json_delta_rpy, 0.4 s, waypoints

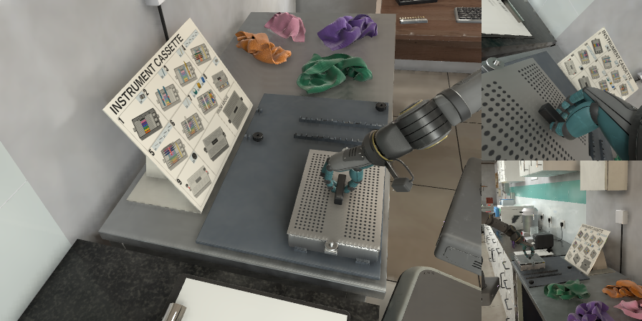R 371 262 72, 8 -9 -99, 97 23 6, 11, tips 13 27 104, 18 51 105, 4 52 105. Base. Camera 189 779 642, 48 -57 -67, -82 -56 -11

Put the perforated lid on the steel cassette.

{"arm": {"position": {"x": -0.5, "y": 0.3, "z": -2.1}, "rotation": {"roll": 0.1, "pitch": 0.0, "yaw": 0.0}, "grip": 0.00, "thumb": {"thumb_x": 0.8, "thumb_y": 15.8, "thumb_z": -5.9}, "index": {"index_x": -0.9, "index_y": -8.3, "index_z": -3.1}, "middle": {"middle_x": 0.1, "middle_y": -7.5, "middle_z": -3.1}}, "base": {"forward": 0.1, "left": 0.0, "turn_left": 0.0}}
